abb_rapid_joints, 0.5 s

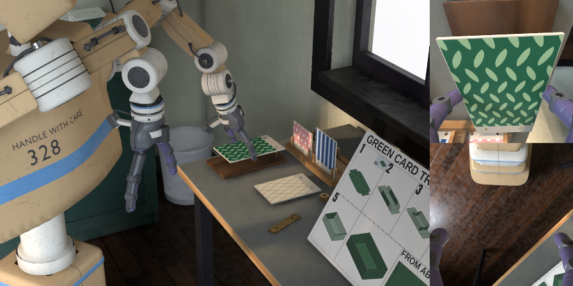R joints 122 -13 -89 90 -84 31 104, 283 22 313, 0 0 -100, 0 100 0, 126, tips 0 -74 146, 0 74 147. L joints 72 109 -115 105 -33 -19 46, 158 669 52, 19 29 -94, -83 56 0, 94, tips 0 57 146, 0 -53 147. Torso joints 515. Base. Camera 951 -944 1015, -43 78 -46, 88 47 -2
T_ROB_R: MoveAbsJ [122.5,-12.5,-88.9,89.8,-83.7,30.7,104.4], vmax, fine, tool0;
T_ROB_R: g_MoveTo 126.1;
T_ROB_R: Set_thumb [0.0,-74.4,146.1];
T_ROB_R: Set_index [0.0,73.6,146.7];
T_ROB_L: MoveAbsJ [72.5,109.4,-115.1,104.8,-32.9,-18.9,45.8], vmax, fine, tool0;
T_ROB_L: g_MoveTo 93.6;
T_ROB_L: Set_thumb [0.0,56.8,146.1];
T_ROB_L: Set_index [0.0,-53.4,146.8];
Set_torso [515.1];
Set_base [0.0,0.0,0.0];

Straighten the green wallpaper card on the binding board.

T_ROB_L: MoveAbsJ [72.2,109.2,-116.3,103.9,-31.3,-18.4,45.2], vmax, fine, tool0;
T_ROB_L: g_MoveTo 78.6;
T_ROB_L: Set_thumb [0.0,35.6,146.1];
T_ROB_L: Set_index [0.0,-21.4,143.9];
Set_base [-0.1,-0.1,0.0];
